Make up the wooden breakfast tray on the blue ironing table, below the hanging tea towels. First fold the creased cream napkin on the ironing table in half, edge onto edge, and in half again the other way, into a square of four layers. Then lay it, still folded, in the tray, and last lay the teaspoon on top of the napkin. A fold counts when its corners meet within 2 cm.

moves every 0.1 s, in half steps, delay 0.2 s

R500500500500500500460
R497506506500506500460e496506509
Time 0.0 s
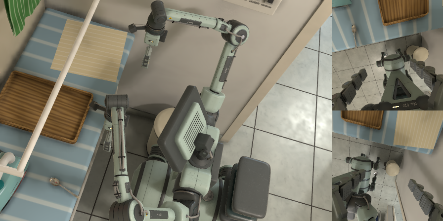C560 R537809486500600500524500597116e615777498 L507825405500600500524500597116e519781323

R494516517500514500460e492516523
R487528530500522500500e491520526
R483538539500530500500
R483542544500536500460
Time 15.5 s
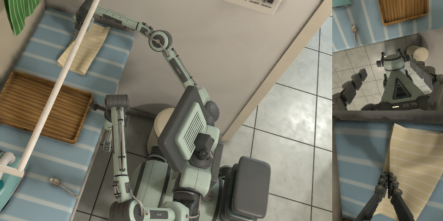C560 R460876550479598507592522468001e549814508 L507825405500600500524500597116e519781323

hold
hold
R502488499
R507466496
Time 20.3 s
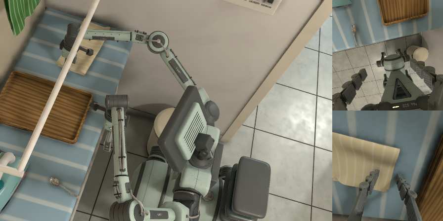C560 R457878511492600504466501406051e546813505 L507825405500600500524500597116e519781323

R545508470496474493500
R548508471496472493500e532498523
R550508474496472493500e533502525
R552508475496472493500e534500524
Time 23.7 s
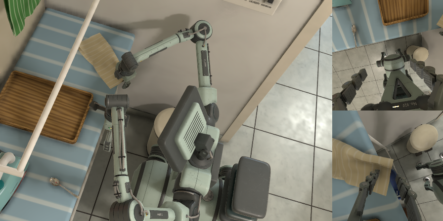C560 R515880498492597524560524423050e593816527 L507825405500600500524500597116e519781323

R499510498530504513500
R499510498530506513500
R500510500532506512500
R499508498531504510500
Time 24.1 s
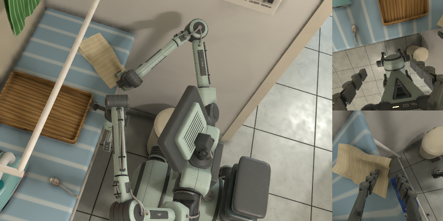C560 R514882498483585550553550431050e587812525 L507825405500600500524500597116e519781323

R497504499527504510500
R498490501518502508500
R498472501509500504500
R497462502e511492499
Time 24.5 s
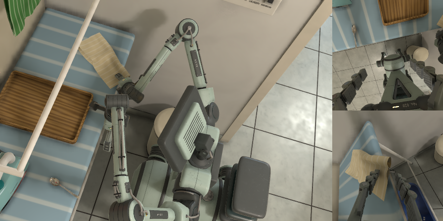C560 R514883498479571568545568443050e575806519 L506825405500600500524500597116e519781323

R497464502e515496503
R499480503
R499492503
hold
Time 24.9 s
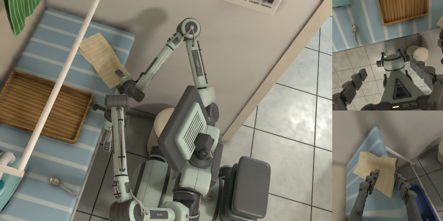C560 R514876498478569569545570445050e576804518 L507825405500600500524500597116e519781323

R500500500500502500460
R500502500501500502460
R500502500501500502460
hold
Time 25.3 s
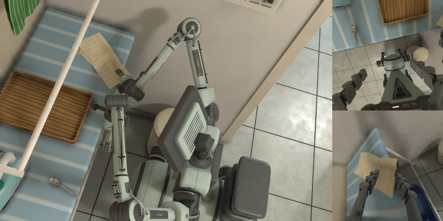C560 R514875498478569569544570444050e577804518 L507825405500600500524500597116e519781323

R500500500499500498460
R500500500499500498460
R500500500500500500500
hold
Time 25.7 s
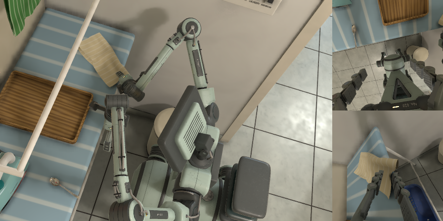C560 R514875498478569569545570444020e577804518 L507825405500600500524500597116e519781323

hold
hold
hold
hold
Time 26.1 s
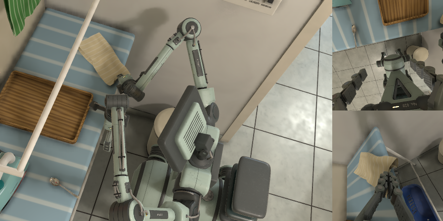C560 R514875498478569569544570445001e577804518 L507825405500600500524500597116e519781323

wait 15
R495486507494500494500
R490472515486500487500
R485464522478500482500
R481460527475500480500
R477458532473500481500
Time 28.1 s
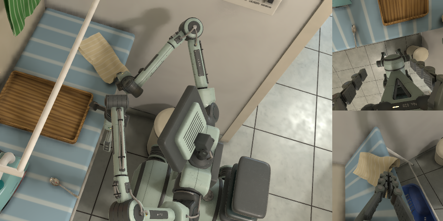C560 R513872500481573566548565441001e580804519 L507825405500600500524500597116e519781323

R474462535473500481500
R471466537474500478500e488504500
R467472539474500478500
R466478542474500478500
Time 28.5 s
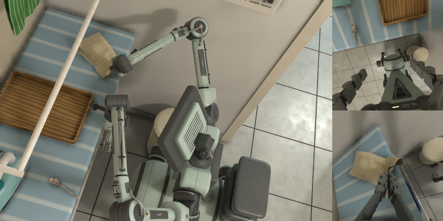C560 R508864507494587549556543429001e584804521 L507825405500600500524500597116e519781323

R466480545475500480500
R465486548475500480500e449488476
R461492549477500481500e441490469
R457498554487500489500
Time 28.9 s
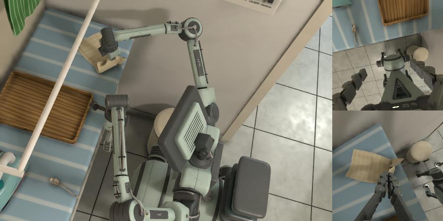C560 R500858516510595529561517423001e577804519 L507825405500600500524500597116e519781323

R453506559
R450516563506498503500
R450524565511498507500
R450532565512500509500
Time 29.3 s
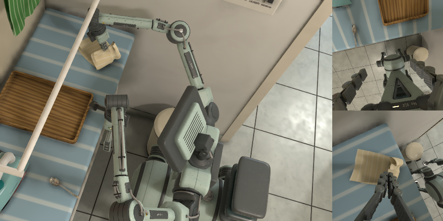C560 R491857528519597517562502421001e564804513 L507825405500600500524500597116e519781323

R452536562512500509500
R460536550512500509500
R468534541513500511500
R474534535515500510500
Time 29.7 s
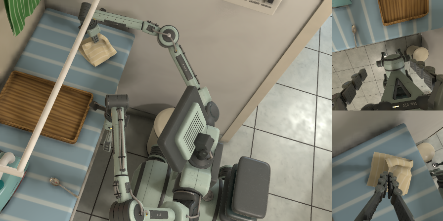C560 R480864541515596524562510422001e555809509 L507825405500600500524500597116e519781323

R478536531513500511500
R480536525512500509500e501518511
R484532521509500508500
R491518512506500506500
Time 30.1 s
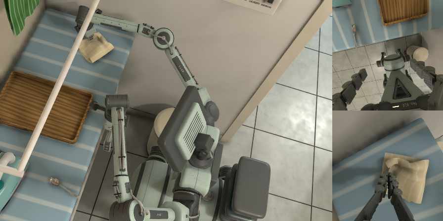C560 R474872549508594533561521423001e552812509 L507825405500600500524500597116e519781323

R498506504
hold
hold
hold
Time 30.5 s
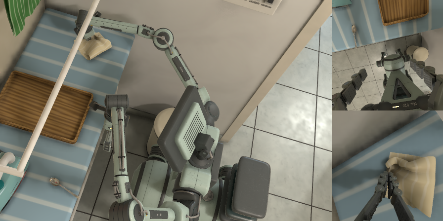C560 R472876552504593537560527425001e552815511 L507825405500600500524500597116e519781323

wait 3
R497500495
R497500490500500500528
R498500492
hold
hold
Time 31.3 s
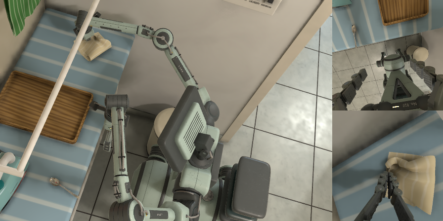C560 R471876551504593537560527425001e552814511 L507825405500600500524500597116e519781323

hold
hold
R499496498
R500478491
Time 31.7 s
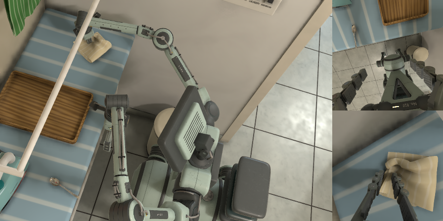C560 R471876551504593537560527425029e552814510 L507825405500600500524500597116e519781323

R499458482
R502446476
R508448473501498502524
R515458473501496511500
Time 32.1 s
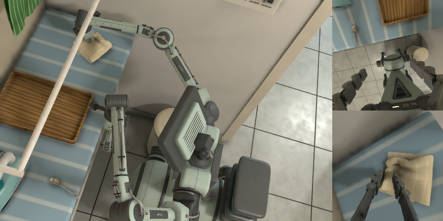C560 R471871549504593537560527425029e552812509 L507825405500600500524500597116e519781323

R526470474502494520500
R539480471501492527500e602490550
R546486467502490531500e614506555
R548490463503490533500e616520551
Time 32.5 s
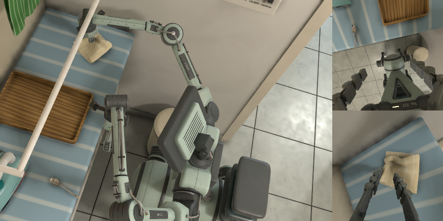C560 R475862543496592538560533427041e562805513 L506825405500600500524500597116e519781323

R547494464504490532500
R540504468507492528500
R531512473514494524500
R524518477520496523500
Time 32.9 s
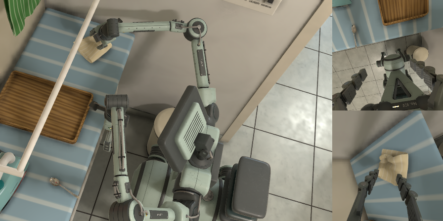C560 R485859535470586540555550433053e587809524 L507825405500600500524500597116e519781323

R520520479523496524500
R519520480523496521500
R517520481523498519500
R512516484516500516500
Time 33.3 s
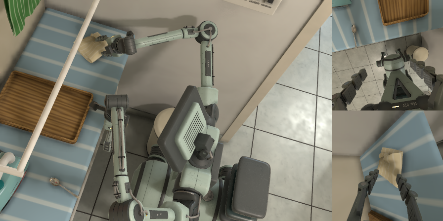C560 R491862529452572550545569444053e600818528 L507825405500600500524500597116e519781323

R507512489511498512500
R504508495
hold
hold
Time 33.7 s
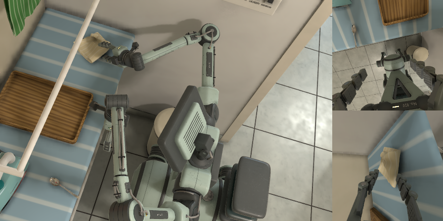C560 R494866526443558558536581455053e604824530 L507825405500600500524500597116e519781323

hold
R493474504502498496500
R481450511506496494500e487476494
R455456530506496494500e472468491
R433480552e456466488
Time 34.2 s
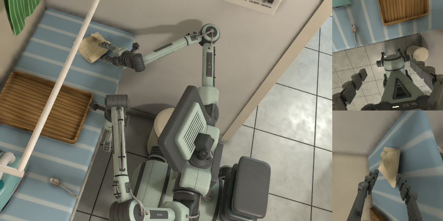C560 R493864526443558558537582456053e604823530 L507825406500600500524500597116e519781323

R422496561e449468487
R420506562e445476488
R429514557e445486488
R439524551e453496490
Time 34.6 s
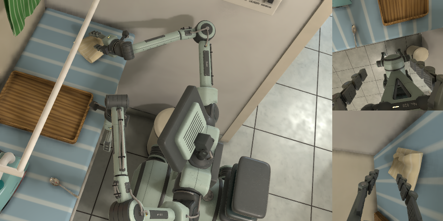C560 R480858536444558559541581458053e595816527 L507825405500600500524500597116e519781323

R455536539e462504494
R472544527e471510498
R487540517e485512502
R493532508e492512502
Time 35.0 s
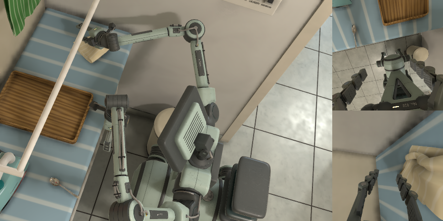C560 R466863547444558559541581458053e584814525 L506825405500600500524500597116e519781323

R498526504
R500522500
R502512499
hold
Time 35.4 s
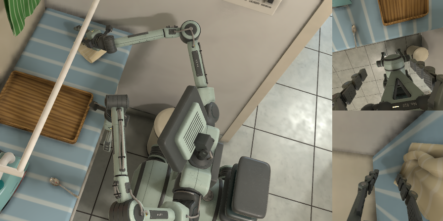C560 R464871549443558559540582459053e581816525 L506825405500600500524500597116e519781323

hold
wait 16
R496500498
R492500493
R491500492
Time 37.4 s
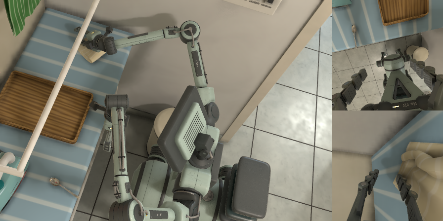C560 R464872549443558559540582459054e581816525 L507825405500600500524500597116e519781323

R492500493
hold
hold
hold
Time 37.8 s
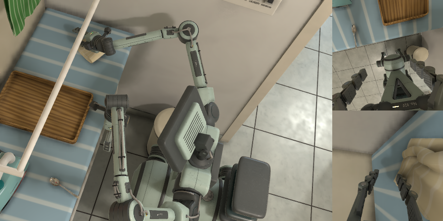C560 R463872548443558559540582459053e579816524 L507825405500600500524500597116e519781323

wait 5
R499502498
R496502498
R495502496
R494500494
R495500496
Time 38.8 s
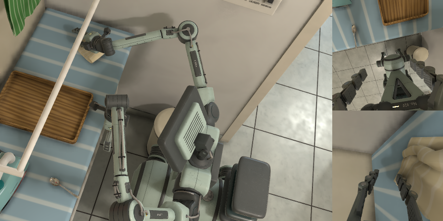C560 R462872547443558559540582459053e578816524 L507825405500600500524500597116e519781323

R496500498
hold
hold
hold
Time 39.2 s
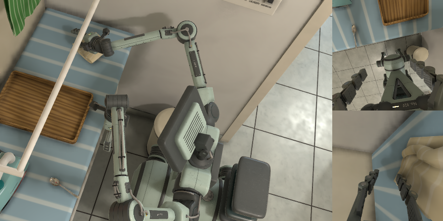C560 R461872546443558559540582459053e577815524 L507825405500600500524500597116e519781323

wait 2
R502482499
R503462498
R508452491
R517454481
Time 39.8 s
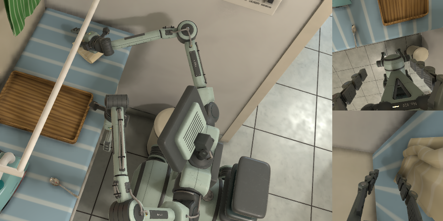C560 R461870546443557559540582459053e577815524 L506825405500600500524500597116e519781323

R535458469
R555464455500498500500e551502513
R571476451498496501500e565520521
R579490453498494501500
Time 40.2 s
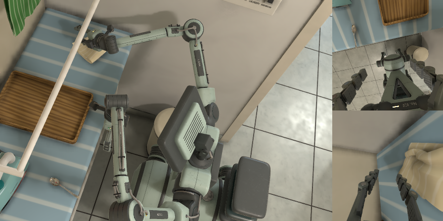C560 R467860541443557559540582459053e583811524 L506825405500600500524500597116e519781323

R582498454497492502500
R582504454497492502500
R573518459497492502500
R559534466498494501500
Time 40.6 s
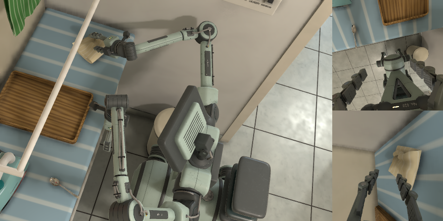C560 R485857530439557554541582460053e599818528 L507825405500600500524500597116e519781323

R537540479497496499500
R516538488
R505526497
R502510499500500500500
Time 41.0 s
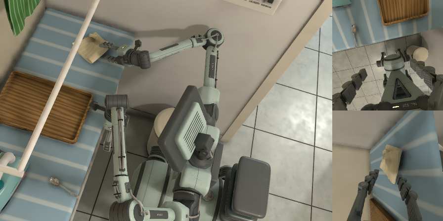C560 R496864524435557550542582460053e611832531 L507825405500600500524500597116e519781323

R500502500
hold
hold
hold
R494512510
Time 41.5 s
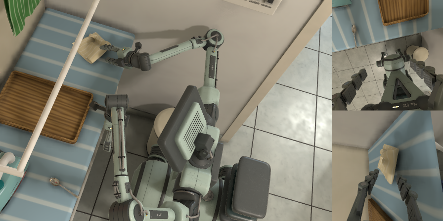C560 R496866523435557551542582460053e611833531 L507825405500600500524500597116e519781323

R488522519
R485526522
R485522522
R486516520
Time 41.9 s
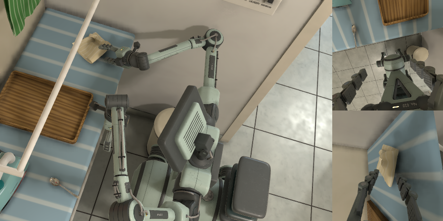C560 R495869525436557551542582460053e611833531 L507825405500600500524500597116e519781323

R487512514
R492506507
hold
hold
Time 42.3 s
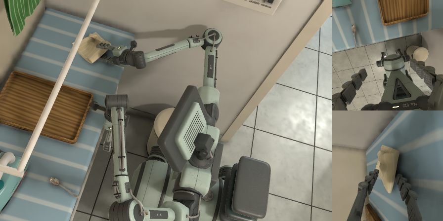C560 R491873530436558551542582460053e609832531 L507825405500600500524500597116e519781323

R500500500500500500460
R500500500500500500460
R500500500500500500460
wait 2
R500500500500500500460
R500500500500500500464
